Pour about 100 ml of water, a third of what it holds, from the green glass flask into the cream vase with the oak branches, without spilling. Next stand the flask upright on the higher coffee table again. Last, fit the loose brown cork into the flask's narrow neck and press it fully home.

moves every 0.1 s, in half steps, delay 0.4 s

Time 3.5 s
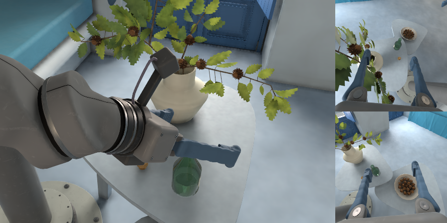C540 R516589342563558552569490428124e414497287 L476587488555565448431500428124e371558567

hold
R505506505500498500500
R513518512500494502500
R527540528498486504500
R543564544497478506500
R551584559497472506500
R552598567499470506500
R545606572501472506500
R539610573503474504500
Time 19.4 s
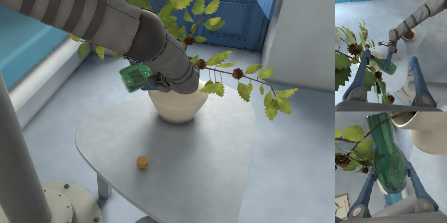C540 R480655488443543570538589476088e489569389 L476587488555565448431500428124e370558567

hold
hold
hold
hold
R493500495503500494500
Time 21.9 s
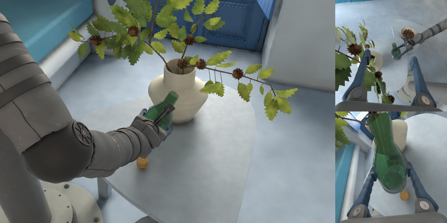C540 R498675444517551584585536461088e462587331 L476587488555565447431500428124e370558567

R553538416503526462500
R543550427502522468500
R533560444503518474500
R518564468
R507558489
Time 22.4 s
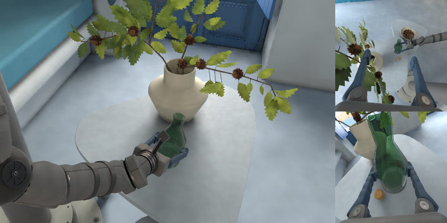C540 R510681427543541581585514448088e435601331 L476587488555565447431500428124e370558567

R500544502
R498532504500502500500
hold
R500506502
hold
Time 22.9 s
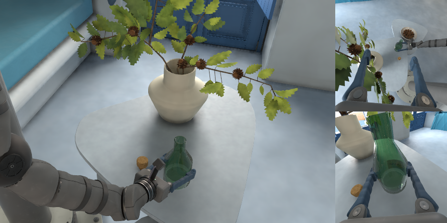C540 R517695415558531576579500439088e428610346 L476587488555565448431500428124e370558567

hold
hold
R500500500500500500536
hold
hold
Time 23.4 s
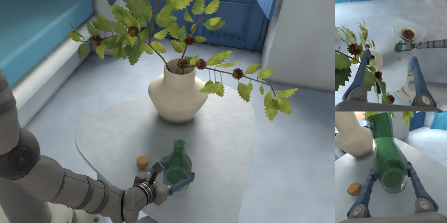C540 R517698416558531575579500439088e430611351 L476587488555565448431500428124e371558567

hold
hold
hold
hold
hold
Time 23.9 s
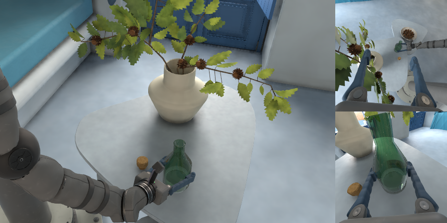C540 R517698416558531575579500439100e430611351 L476587488555565448431500428124e371558567

R495496495
R488488486
R474474466
R458456446
R443440438496502503500
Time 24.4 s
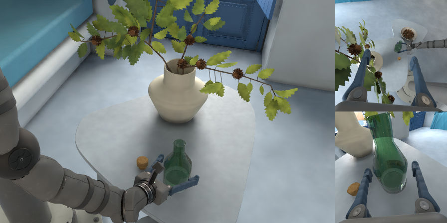C540 R517698416558531575579500439124e430611351 L476587488555565447431500428124e371558567

R432428449489504511500
R432426479481508520500
R440434513477512525500
R449450538474514529500
R452466548472516529500
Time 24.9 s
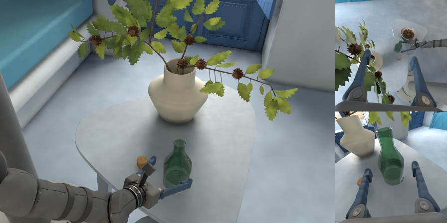C540 R509690407558533574578500438124e421608338 L476587488555565447431500428124e370558567

R454486549470516530461e559476477
R452504548470514530500e558496505
R452524546470514532500e549516530
R452542546468514532500e535534555
R454554547468514532500e523546573
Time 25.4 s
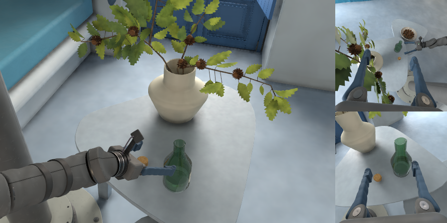C540 R498679410556555562573503431124e416596317 L476587488555565448431500428124e370558567

R456560549470512532500e513552586
R461554541474512527500e508546584
R468542530479508522500e504536567
R480526518486506512500
R491514509493502507500
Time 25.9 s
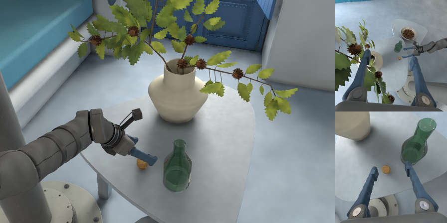C540 R487685422546580539563502422085e425600324 L476587488555565448431500428124e371558567

hold
hold
hold
hold
hold
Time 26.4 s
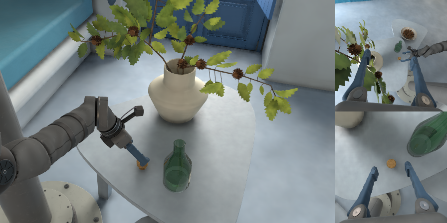C540 R482692427537589527559500419085e425607337 L476587488555565448431500428124e371558567

hold
hold
hold
R502508502
R505520505
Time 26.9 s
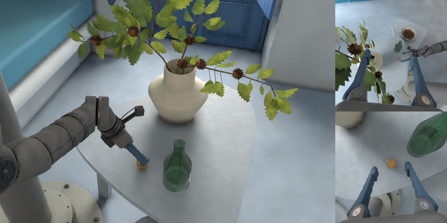C540 R482693427537589527559500419085e425607337 L476587488555565447431500428124e370558567

R511536509
R517548512
R518556514
R520556515
R515548512
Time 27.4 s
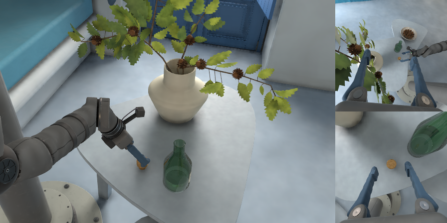C540 R482694427537589527559500419085e426608338 L476587488555565448431500428124e370558567

R513536510
hold
hold
R500502502
R500502500500500500460
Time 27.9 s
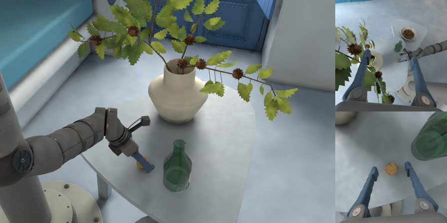C540 R486705430537589527559500419085e429610345 L476587488555565448431500428124e371558567

R500502500500500500460
R500500500500500500460
hold
R500500500500500500460
R500500500500500500460
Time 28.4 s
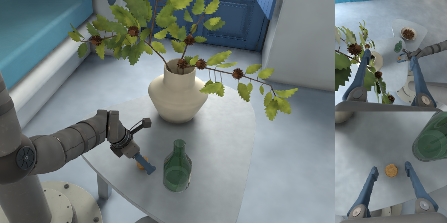C540 R487708431537589527559500419085e430610347 L476587488555565448431500428124e371558567

R500500500500500500490
R500500500500500500490
R500500500500500500490
hold
hold
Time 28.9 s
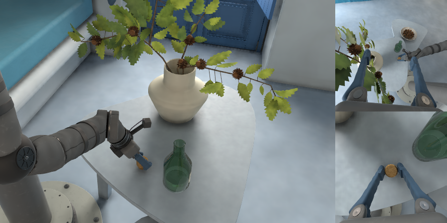C540 R487708431537589527559500419038e430610347 L476587488555565448431500428124e371558567

hold
hold
hold
R500486498
R502470496500502500500
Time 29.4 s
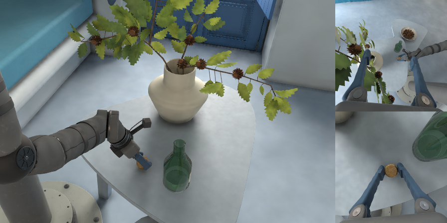C540 R487708431537589527559500419038e430610347 L476587488555565448431500428124e370558567

R505440493500504500500e493492473
R509414489500504500500e492490465
R514390488500506500500
R514380486500506500500
R514374486500506500500
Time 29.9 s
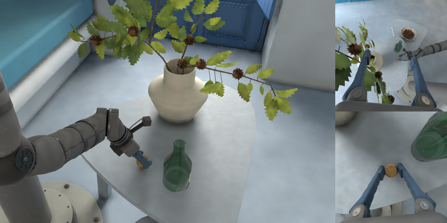C540 R487706430537589527558500419038e430610346 L476587488555565447431500428124e370558567

R514374484498506500500e506484470
R517376480498508500500e507486475
R523378475498508500500e511486477
R535386462500510500500e520480472
R547402449500510502500e526474467
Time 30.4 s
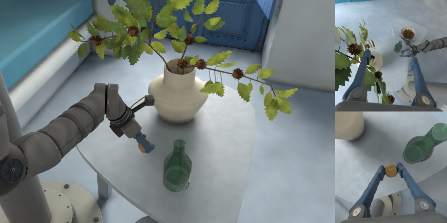C540 R489680427538589525555500416038e429607338 L476587488555565447431500428124e370558567

R559438433500512502500e529468459
R566472426500510500500e526466457
R556496437500508500500e519470462
R542504453500506500500
R523504475
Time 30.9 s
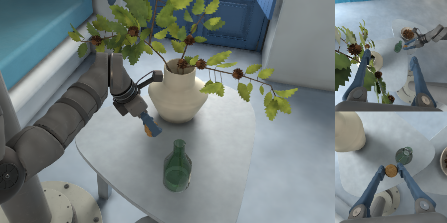C540 R495658421539589523550500413038e432603331 L476587488555565447431500428124e370558567

hold
R502500496498502498500
hold
hold
R500500500500500500500
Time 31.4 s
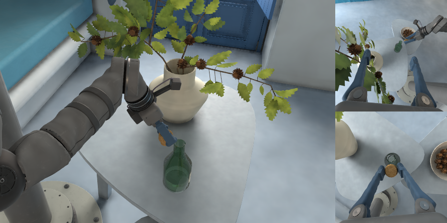C540 R506655409540589521545501411038e436597324 L476587488555565448431500428124e370558567

hold
hold
R500500500
hold
hold
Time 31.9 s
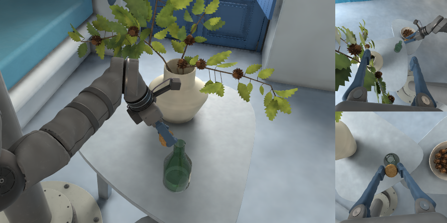C540 R506655409541589520544500410038e436597324 L476587488555565448431500428124e371558567

R511502507
R527506513
R545510524
R553512529
R545514524
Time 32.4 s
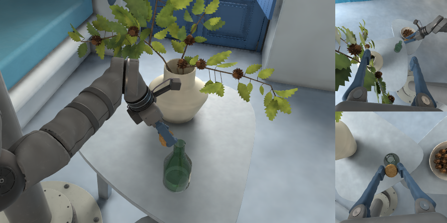C540 R506655409541589520544500410038e436597324 L476587488555565447431500428124e371558567

R530516516
R515518508
R506520503e495508509
R502522500
R500524500
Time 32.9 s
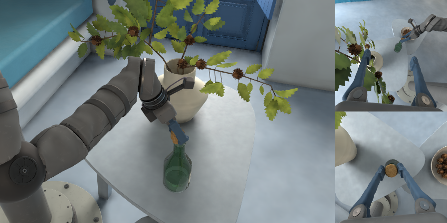C540 R514657413541589520544500410038e442599330 L476587488555565448431500428124e371558567

R500526500
R500526500
R500524500
R498522500
R498522500
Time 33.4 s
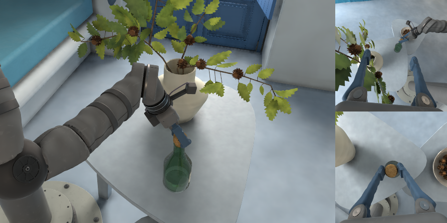C540 R516662414541589520544500410038e442600333 L476587488555565448431500428124e371558567

hold
hold
hold
hold
hold
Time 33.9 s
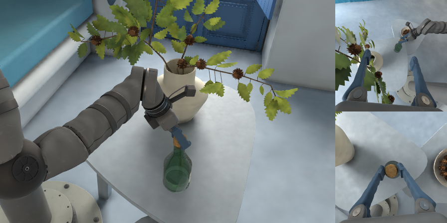C540 R516664414542589520544499410038e441600333 L476587488555565447431500428124e371558567

hold
hold
hold
R498514500
R498506500
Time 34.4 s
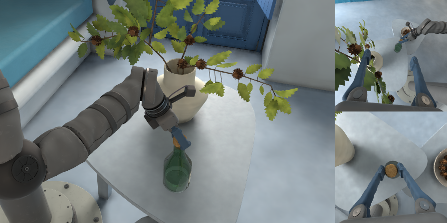C540 R516664414542589520544500410038e441600333 L476587488555565448431500428124e370558567

R500498500
R500490500
hold
R500490500
hold
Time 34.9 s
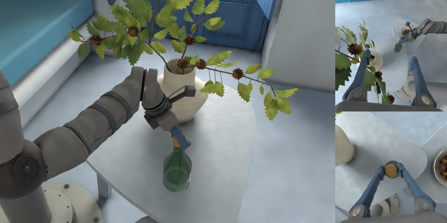C540 R516664414541589520544499410038e441600333 L476587488555565448431500428124e370558567

hold
hold
hold
R500496500
hold
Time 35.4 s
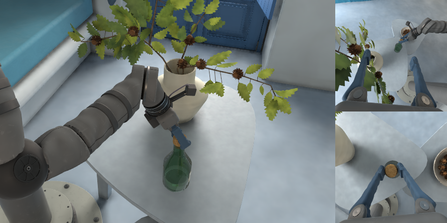C540 R516663414541589520544500410038e442600333 L476587488555565447431500428124e371558567

hold
R500500500
R500502500
R500504500
R500504500500500500540
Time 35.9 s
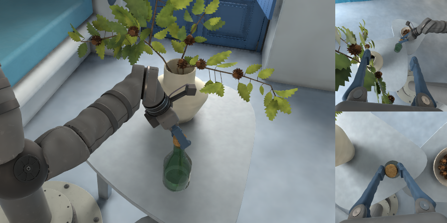C540 R516663414541589520544500410038e442600333 L476587488555565447431500428124e371558567

R500504500500500500540
R498502500500500500540
R498502500500500500540
R498502500500500500540
R500500500500500500531
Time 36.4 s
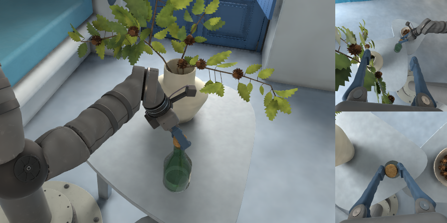C540 R516664414541589520544500410038e442600333 L476587488555565448431500428124e371558567

hold
R500500500
hold
hold
R498500498500500500539
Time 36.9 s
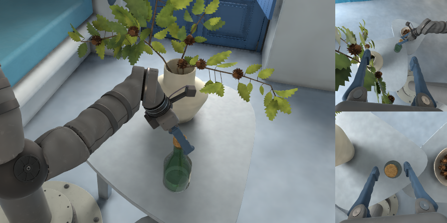C540 R516664414541589520544500410078e442600333 L476587488555565448431500428124e370558567

R496490498e494500497
R493478495e495498493
R485456492e496492483
R477434489e497486473
R470416484e500480468
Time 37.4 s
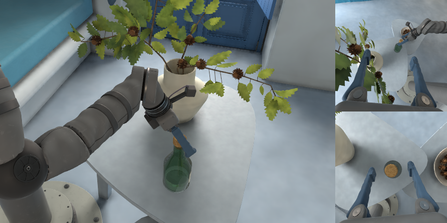C540 R516664414541589520544500410101e442600333 L476587488555565448431500428124e370558567

R466406484e502478466
R466406482e506476468
R469412486e507478475
R477432489e508482481
R485454492e507488489
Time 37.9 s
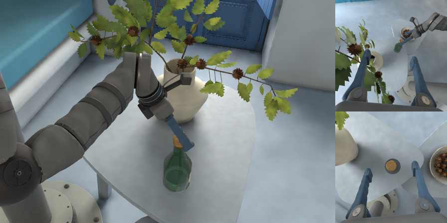C540 R512651412541589520544500410124e441598329 L476587488555565447431500428124e370558567

R493476495e505494495
hold
hold
R500500500
hold
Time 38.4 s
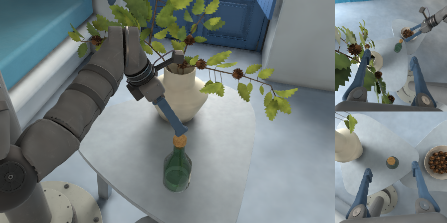C540 R506637409541589520544500410124e442594323 L476587488555565447431500428124e370558567

hold
hold
hold
hold
hold
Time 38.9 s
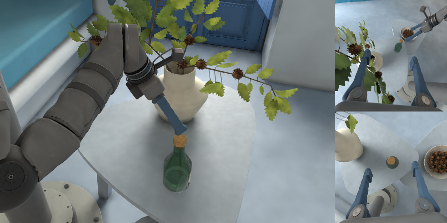C540 R506635409541589520544500410124e442594323 L476587488555565448431500428124e370558567

hold
hold
hold
hold
hold
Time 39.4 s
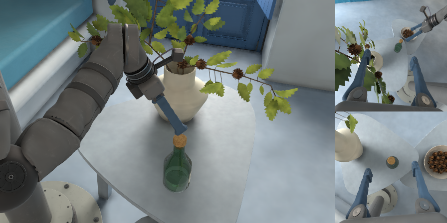C540 R506635409541589520544500410124e442594323 L476587488555565448431500428124e371558567

hold
hold
hold
hold
hold
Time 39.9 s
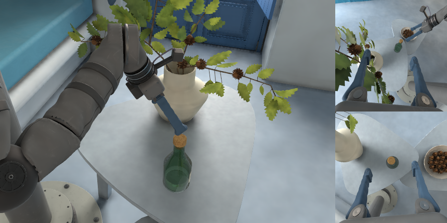C540 R506635409541589520544500410124e442594323 L476587488555565447431500428124e371558567

hold
hold
hold
hold
hold
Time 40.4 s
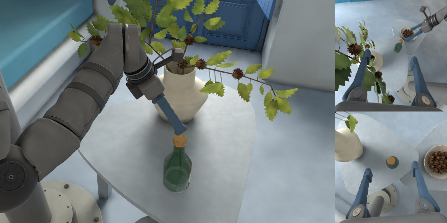C540 R506635409541589520544500410124e442594323 L476587488555565447431500428124e371558567

done
